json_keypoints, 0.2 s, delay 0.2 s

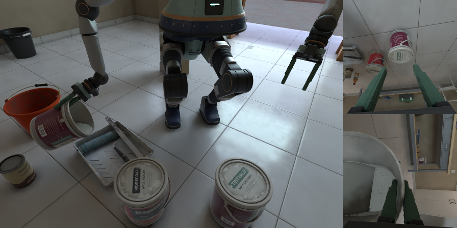R 199 -661 326, 58 -76 -29, 1 -36 93, 11. L 367 265 470, 42 -47 -77, 75 66 1, 60. Camera 916 -275 819, -77 11 -62, 14 99 0
{"right": {"points": [129.7, -569.5, 361.5, 198.9, -655.5, 312.0, 199.1, -666.4, 340.5]}, "left": {"points": [316.7, 321.6, 563.0, 397.6, 291.2, 470.5, 337.2, 238.1, 470.1]}}

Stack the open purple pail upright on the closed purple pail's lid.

{"right": {"points": [127.7, -550.3, 356.6, 197.1, -642.4, 321.9, 197.1, -647.6, 341.3]}, "left": {"points": [316.6, 322.0, 562.7, 397.5, 291.4, 470.3, 337.1, 238.4, 470.0]}}
